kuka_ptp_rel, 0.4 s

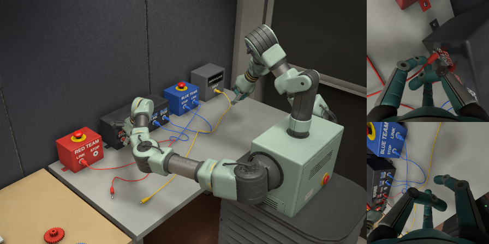R joints 143 -14 139 122 79 49 -111, 503 -336 170, 50 0 -87, -87 0 -50, 33, tips 0 28 102, 20 11 146, -19 12 147. L joints 81 16 -75 62 83 -91 -108, 733 116 53, 49 0 -87, 87 -1 49, 17, tips 0 -28 100, 9 -5 147, -10 -6 147. Torso joints 276. Base. Camera -411 988 1027, 58 -62 -53, -73 -68 1

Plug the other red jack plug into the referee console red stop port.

R: PTP_REL {A1 -0.23, A2 0.00, A3 0.03, A4 -0.30, A5 -0.10, A6 -0.01, A7 0.29}
R: GRIP(32.9)
L: PTP_REL {A1 0.19, A2 -1.13, A3 0.33, A4 -2.92, A5 -0.19, A6 0.95, A7 -2.06}
L: GRIP(10.5)
L: SET_thumb({thumb_x 0.0, thumb_y -1.1, thumb_z 1.7})
L: SET_index({index_x 2.1, index_y -7.3, index_z 4.2})
L: SET_middle({middle_x -0.1, middle_y -8.2, middle_z 4.2})
